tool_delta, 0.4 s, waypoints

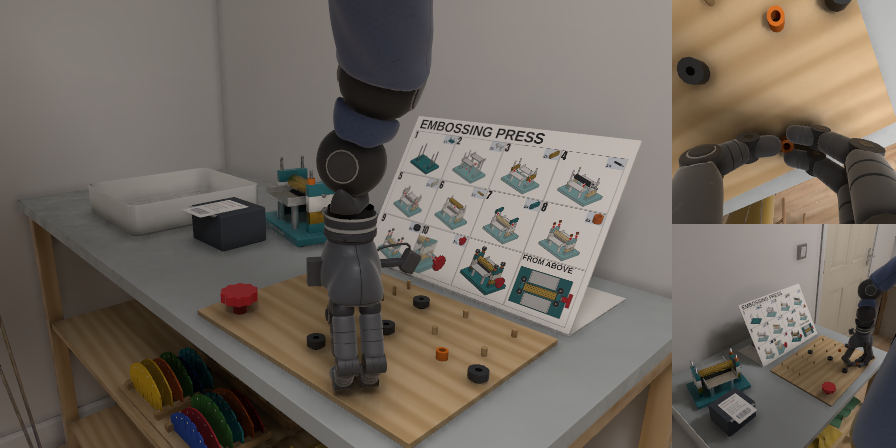R 16 378 605, 0 100 0, 19 0 -98, 4, tips 0 -15 158, 15 12 159, -15 11 160. Base. Camera 389, 0 29 96, 100 0 0

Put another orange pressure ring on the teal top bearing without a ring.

R500501490500500500497t500503499i500498499m500499500 B500500500
